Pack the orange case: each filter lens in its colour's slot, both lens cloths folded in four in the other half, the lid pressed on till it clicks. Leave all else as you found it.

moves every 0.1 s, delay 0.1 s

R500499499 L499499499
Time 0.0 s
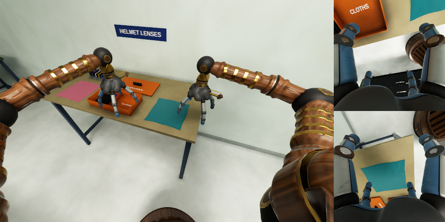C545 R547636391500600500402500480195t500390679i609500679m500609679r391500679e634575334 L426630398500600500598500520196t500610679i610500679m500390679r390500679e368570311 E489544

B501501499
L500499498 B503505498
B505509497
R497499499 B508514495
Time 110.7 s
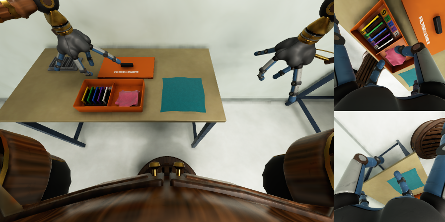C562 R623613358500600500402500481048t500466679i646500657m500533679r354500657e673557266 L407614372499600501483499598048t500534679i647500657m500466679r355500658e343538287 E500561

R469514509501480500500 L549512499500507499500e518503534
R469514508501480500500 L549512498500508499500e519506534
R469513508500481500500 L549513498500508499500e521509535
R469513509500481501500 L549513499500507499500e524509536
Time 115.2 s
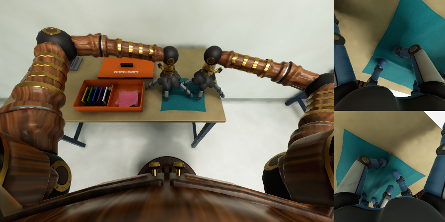C562 R554667373500600500475500403032t500475678i646500657m500527678r354500657e643588319 L505667373500600500524500597032t500525679i647500657m500474678r355500658e407569349 E500561

Rt500504501m500496501 Lt500496500m500504500
Rt500504500m500496500 Lt500496500m500504500
Rt500504500m500496500 Lt500496500m500504500
Rt500504500m500496500 Lt500497501m500503501
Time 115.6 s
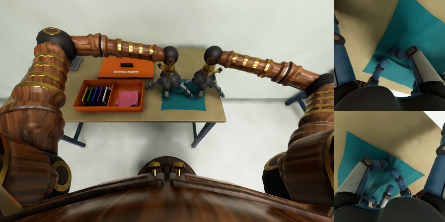C562 R554667373500600500475500403019t500482678i646500657m500520678r354500657e643588319 L505667373500600500524500597019t500519678i647500657m500481678r355500658e407569349 E500561

R499502499t500503501m500497501 Lt500497501m500503501
Rt500503501m500497501 Lt500497501m500503501
Rt500503501m500497501 Lt500496501m500503501
Rt500503501m500497501 Lt500496501m500503501
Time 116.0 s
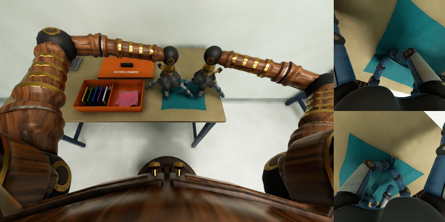C562 R554667373500600500475500403008t500488678i646500657m500515678r354500657e643588319 L505667373500600500524500597008t500513678i647500657m500486678r355500658e407569349 E500561

Rt500503501m500497501 Lt500496501m500504501
Rt500503501m500497501 Lt500496501m500504501
Rt500504501m500496501 Lt500499500m500504500
Rt500505497i500500501m500492496 Lt500493496i498500501m500509495r500500501
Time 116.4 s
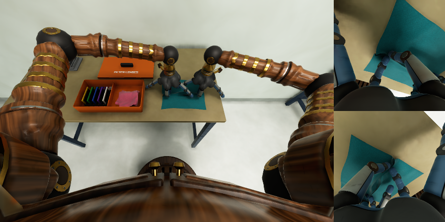C562 R554666373500600500475500403002t500491679i646500657m500512679r354500657e643588319 L505666373500600500524500597002t500510680i647500657m500488679r355500658e407569349 E500561

Rt500519488i496500503m500473482r504500503 Lt500480487i495500504m500528481r505500505
Rt500530477i492500506m500458465r507500506 Lt500469478i493500506m500541466r507500506
Rt500534474i492500506m501454460r508500507 Lt500466474i492500506m500545460r509500508
Ri492500506r508500506 Li492500506m500544461r509500507
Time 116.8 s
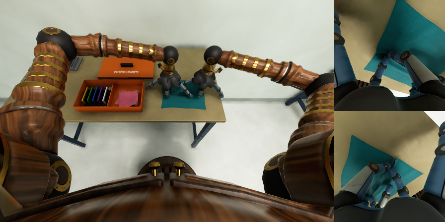C562 R554666373500600500475500403000t500492679i640500662m499510678r358500661e643588319 L505666373500600500524500597000t500509679i641500661m500490678r360500662e407569349 E500561

Ri492500506r508500506 Li492500506r508500506
Ri492500505r508500506 Li492500505r508500506
Ri492500505r508500505 Li492500505r507500505
Ri492500505r508500505 Li492500505
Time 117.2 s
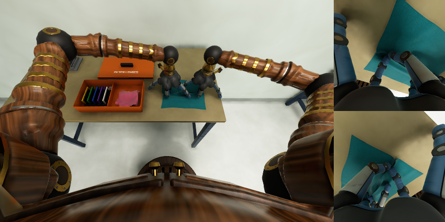C562 R554666373500600500475500403000t500492679i631500668m500510678r367500668e643588319 L505666373500600500524500597000t500508679i631500669m500490678r368500669e407569349 E500561

R500498499i493500504r504500503 L499499499i492500505r501500501
R500491499i493500504r505500503 L499491499i491500505
R499484499i493500504r504500502 L499484500i491500504
R499479500i494500503r499500499 L499479500i493500503e501486501
